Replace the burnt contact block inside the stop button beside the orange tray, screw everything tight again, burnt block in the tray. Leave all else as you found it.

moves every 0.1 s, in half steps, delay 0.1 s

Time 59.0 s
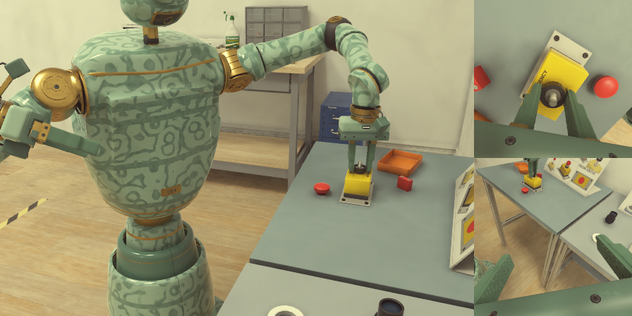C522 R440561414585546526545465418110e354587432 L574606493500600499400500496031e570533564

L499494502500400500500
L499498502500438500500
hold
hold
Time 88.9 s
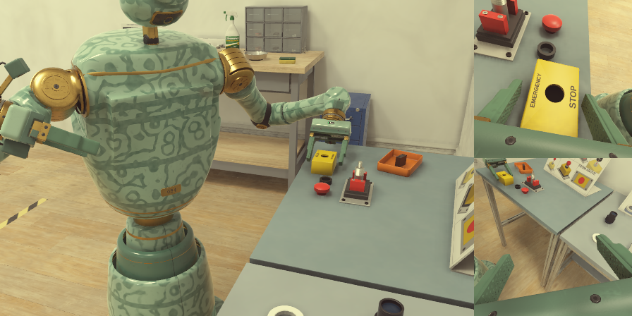C522 R440561414585546526545465418110e354587432 L560617530473561426406500534080e520606613

hold
hold
L500498500500500500464
hold
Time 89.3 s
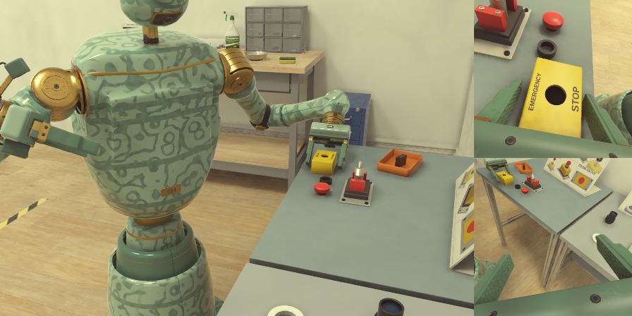C522 R440561414585546526545465418110e354587432 L560619529473561426406500534080e520607612

hold
hold
hold
hold
L500480500
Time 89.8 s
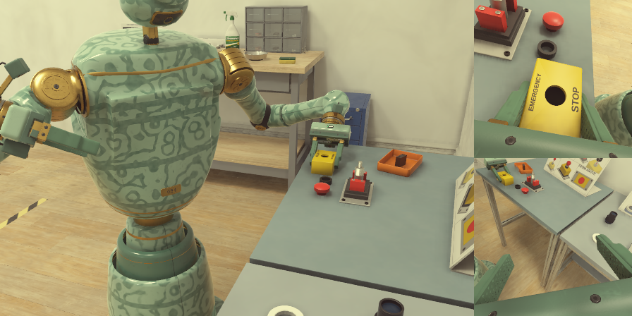C522 R440561414585546526545465418110e354587432 L560618529473561426406500534057e520607612

L502458496
L506440485
L511432472
L518434453
